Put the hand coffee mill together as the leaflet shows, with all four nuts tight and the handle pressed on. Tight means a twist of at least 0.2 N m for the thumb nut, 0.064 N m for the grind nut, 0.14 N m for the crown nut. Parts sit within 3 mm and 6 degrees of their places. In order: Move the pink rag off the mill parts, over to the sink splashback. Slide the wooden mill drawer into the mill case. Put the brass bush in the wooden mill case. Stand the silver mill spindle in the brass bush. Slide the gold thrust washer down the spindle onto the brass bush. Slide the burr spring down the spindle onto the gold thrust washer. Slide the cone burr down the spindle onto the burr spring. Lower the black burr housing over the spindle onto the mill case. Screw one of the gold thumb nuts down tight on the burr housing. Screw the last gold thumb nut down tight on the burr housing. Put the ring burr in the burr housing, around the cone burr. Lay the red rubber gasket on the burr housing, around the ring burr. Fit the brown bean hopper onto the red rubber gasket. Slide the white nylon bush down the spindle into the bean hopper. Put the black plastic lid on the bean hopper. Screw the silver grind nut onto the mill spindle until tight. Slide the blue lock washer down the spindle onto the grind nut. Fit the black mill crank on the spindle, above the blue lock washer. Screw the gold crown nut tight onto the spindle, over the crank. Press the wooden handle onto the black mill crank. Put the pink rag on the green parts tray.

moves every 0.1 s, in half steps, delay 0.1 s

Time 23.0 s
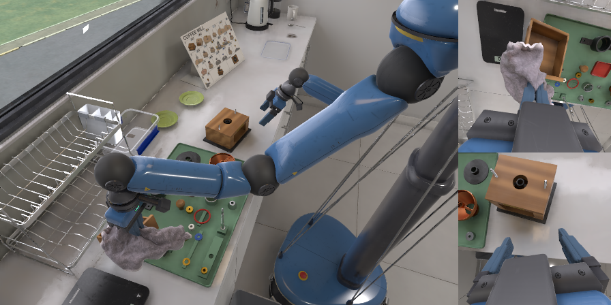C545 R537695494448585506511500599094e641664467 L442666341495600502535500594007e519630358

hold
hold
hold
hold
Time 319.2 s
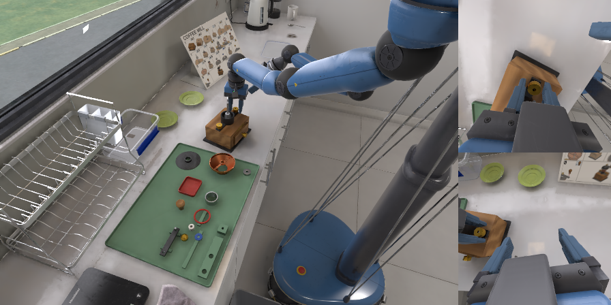C545 R528687543436575513520500598094e627652485 L508698508500600500600500493036e549620442

L500498498502400500500
L500500498500400500500
L500500498500400500500
L500498500500398500500
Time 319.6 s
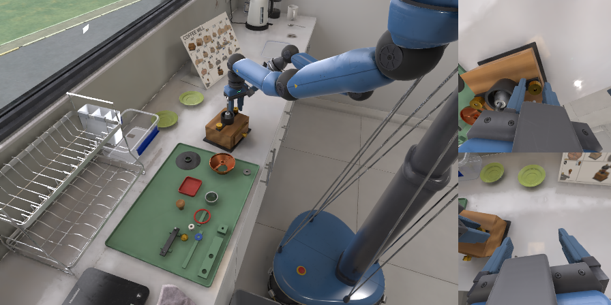C545 R528687543436575513520500598094e627652485 L508698508500600501577500564036e549621441

L502500500500398498500
L502500500500400498500
L500498500500400500500
L500498500500398500500
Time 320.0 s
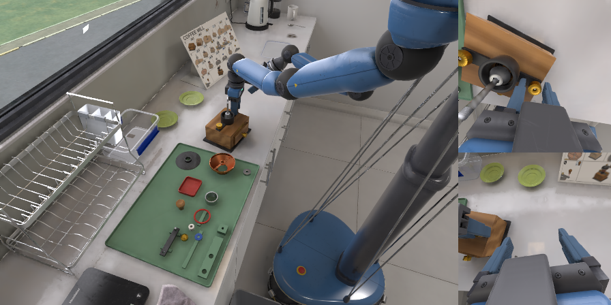C545 R528687543436575513520500598094e627652485 L508698508500600500520500598036e549621441

L500498500500398500500
L500500500500400500500
L500500500500400500500
L500500500500400500500
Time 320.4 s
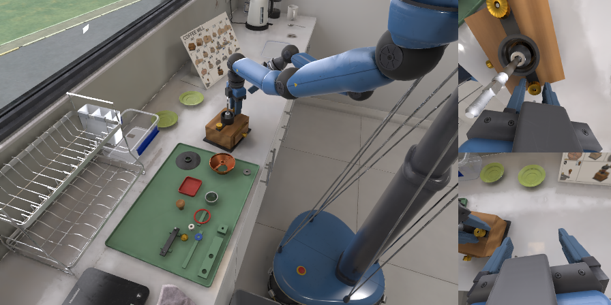C545 R528687543436575513520500598094e627652485 L508698508500600500439500579036e549620442

L500498500502398500500
L500498500502398500500
L500500500500400500500
L500500500500412500500
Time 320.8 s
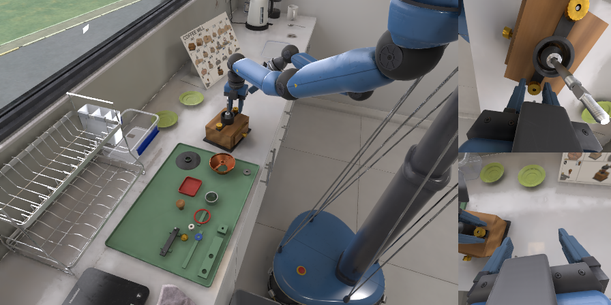C545 R528687543436575513520500598094e627652485 L508698508500600500403500523036e549621441

L500500500500430500500
L500500500500456500500
L500498500500482500500
hold
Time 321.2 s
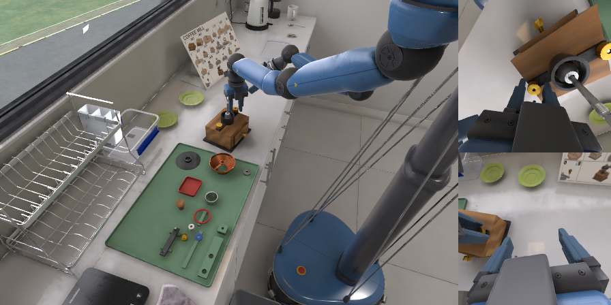C545 R528687543436575513520500598094e627652485 L508698508500600500405500470036e549621442

hold
L500500500500500500464
hold
hold
hold
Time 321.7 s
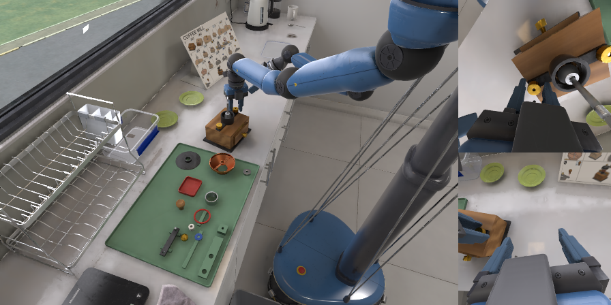C545 R528687543436575513520500598094e627652485 L508698508500600500405500469036e549620442

hold
hold
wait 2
L500500498
hold
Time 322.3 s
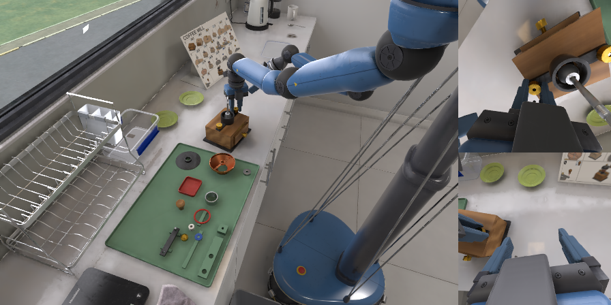C545 R528687543436575513520500598094e627652485 L508698508500600500405500469025e549620442

L500500498500504500500
L500500498500522500500
L500500498500544500500
L500500500500570500500
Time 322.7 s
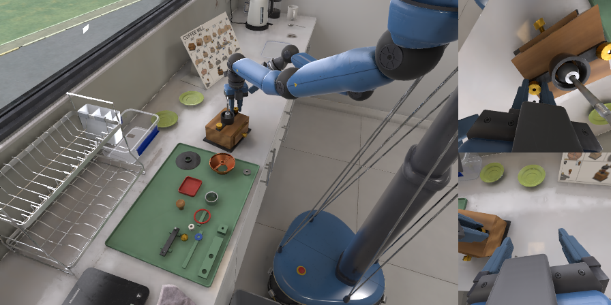C545 R528687543436575513520500598094e627652485 L508698508500600500403500476025e549621442

L500500500500590500500
L500500500500598500500
L500500500500600500500
L498500500500602502500
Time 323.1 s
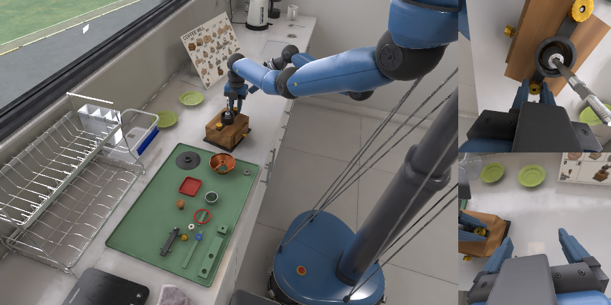C545 R528687543436575513520500598094e627652485 L508698508500600500411500546025e549620442

L498500498500602502500
L498500498500602500500
L498500500500600500500
L498500500500600500500
